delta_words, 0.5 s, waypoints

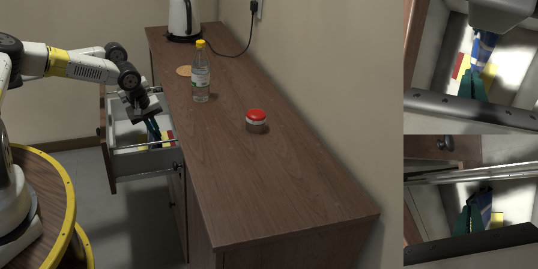R -162 755 1020, 26 95 15, -90 30 -32, 5. L -205 745 1119, 34 94 -3, -90 31 -32, 3. Camera 884, 0 60 80, 100 0 0

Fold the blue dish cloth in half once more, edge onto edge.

R right 8 away 2 ccw 1 close 5 L right 3 away 2 tipaway 0 close 3
